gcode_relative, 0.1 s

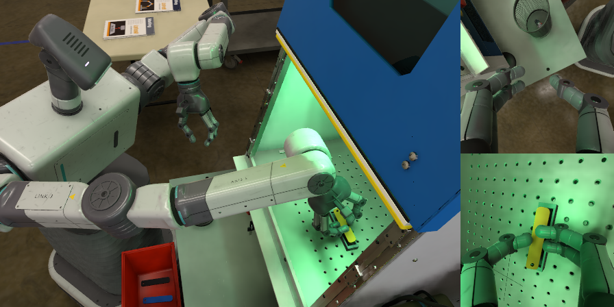R 824 152 963, 52 12 -85, -47 -79 -39, 8, tips 0 -15 131, 12 6 129, -12 14 130. L 372 213 954, 26 -15 -95, -95 -21 -22, 34, tips 0 26 146, 12 -25 146, -12 -25 147. Camera 816 -326 1625, -37 58 -73, 84 54 0

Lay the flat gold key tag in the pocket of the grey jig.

T1 G91 G1 X0.0 Y0.4 Z-0.4 A0.0 B0.0 C0.0 S0.0
T2 G91 G1 X0.0 Y0.0 Z0.0 A0.0 B0.0 C0.0 S34.1
